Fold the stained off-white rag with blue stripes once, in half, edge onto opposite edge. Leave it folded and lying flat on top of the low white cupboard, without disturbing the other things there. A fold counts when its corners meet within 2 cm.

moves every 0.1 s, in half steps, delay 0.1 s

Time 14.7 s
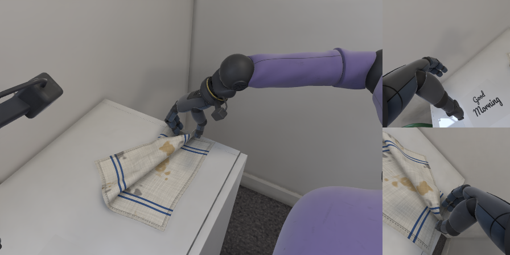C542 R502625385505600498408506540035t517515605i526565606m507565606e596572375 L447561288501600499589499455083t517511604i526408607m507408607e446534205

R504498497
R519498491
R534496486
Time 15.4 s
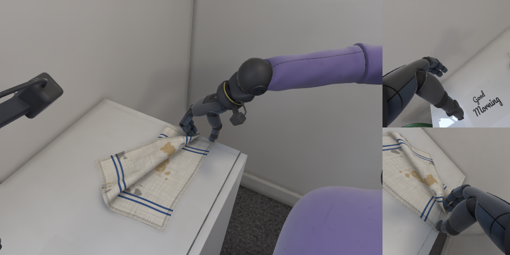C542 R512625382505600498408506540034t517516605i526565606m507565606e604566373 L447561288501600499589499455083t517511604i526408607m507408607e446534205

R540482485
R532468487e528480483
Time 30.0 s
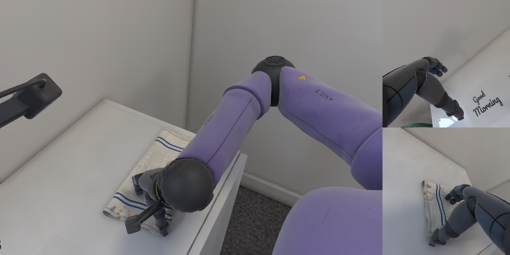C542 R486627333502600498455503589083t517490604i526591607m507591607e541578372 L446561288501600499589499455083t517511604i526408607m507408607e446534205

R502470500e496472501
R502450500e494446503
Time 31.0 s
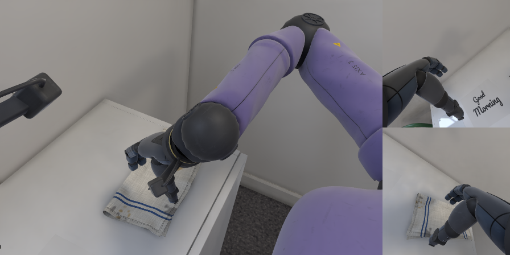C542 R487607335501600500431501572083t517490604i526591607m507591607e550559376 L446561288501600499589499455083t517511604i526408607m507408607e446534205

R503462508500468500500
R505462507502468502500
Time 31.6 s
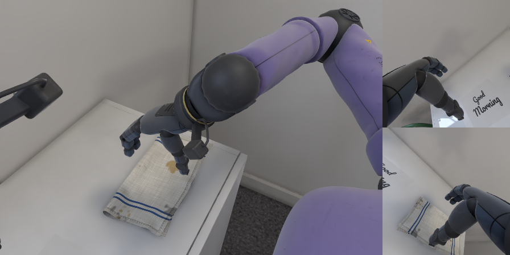C542 R488596338500600500410500544083t517490604i526591607m507591607e564557378 L447561288501600499589499455083t517511604i526408607m507408607e446534205

hold
hold
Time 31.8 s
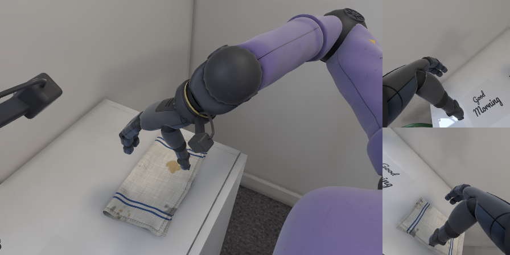C542 R488595338500600500408500540083t517490604i526591607m507591607e566557378 L446561288501600499589499455083t517511604i526408607m507408607e446534205

hold
hold
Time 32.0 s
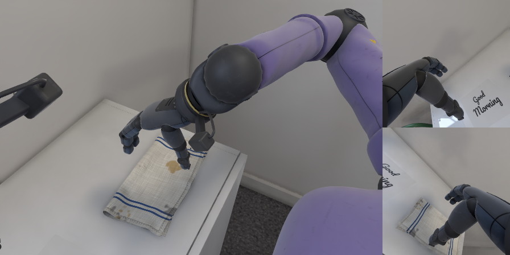C542 R488595338500600500408500540083t517490604i526591607m507591607e566557378 L446561288501600499589499455083t517511604i526408607m507408607e446534205

hold
hold
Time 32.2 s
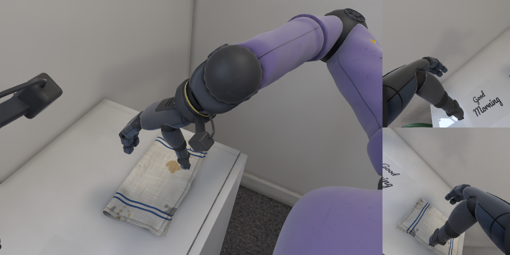C542 R488595338500600500408500540083t517490604i526591607m507591607e566557378 L447561288501600499589499455083t517511604i526408607m507408607e446534205

hold
hold
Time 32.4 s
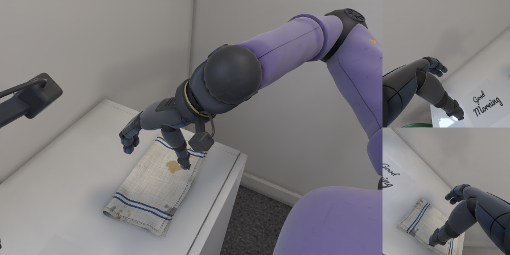C542 R488595338500600500408500540083t517490604i526591607m507591607e566557378 L447561288501600499589499455083t517511604i526408607m507408607e446534205

hold
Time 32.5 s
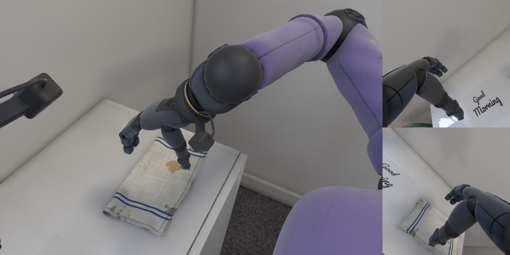C542 R488595338500600500408500540083t517490604i526591607m507591607e566557378 L447561288501600499589499455083t517511604i526408607m507408607e446534205

hold
hold
hold
R502496498
done
